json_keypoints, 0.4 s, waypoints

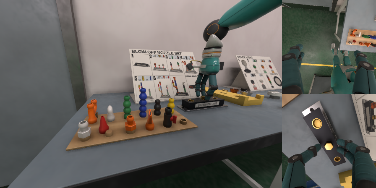R 484 -384 53, 0 0 -100, 90 -43 0, 39, tips 0 -29 145, 12 28 146, -12 28 147. L 464 246 338, 0 0 -100, 0 -100 0, 126, tips 0 75 145, 12 -74 147, -12 -74 147. Base. Head -16 15. Camera 188 -25 160, 93 -26 -26, -27 -96 0
{"right": {"points": [484.0, -383.6, 173.1, 457.1, -371.4, 53.0, 510.8, -396.9, 53.1], "thumb": [0.0, -28.6, 144.9], "index": [11.5, 27.8, 146.3], "middle": [-11.5, 28.1, 146.6]}, "left": {"points": [464.4, 245.4, 457.8, 464.3, 172.5, 337.7, 464.2, 318.6, 337.9], "thumb": [0.0, 75.2, 145.4], "index": [11.5, -74.1, 146.5], "middle": [-11.5, -74.1, 146.5]}, "base": [0.0, 0.0, 0.000], "head": [-0.273, 0.261]}

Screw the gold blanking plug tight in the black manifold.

{"right": {"points": [484.1, -384.2, 173.5, 456.6, -397.5, 53.6, 510.6, -371.4, 53.4], "thumb": [0.0, -28.7, 144.9], "index": [11.5, 27.9, 146.3], "middle": [-11.5, 27.9, 146.7]}, "left": {"points": [464.2, 245.2, 458.1, 464.2, 172.2, 338.1, 464.1, 318.3, 338.2]}, "base": [0.0, 0.2, 0.000]}
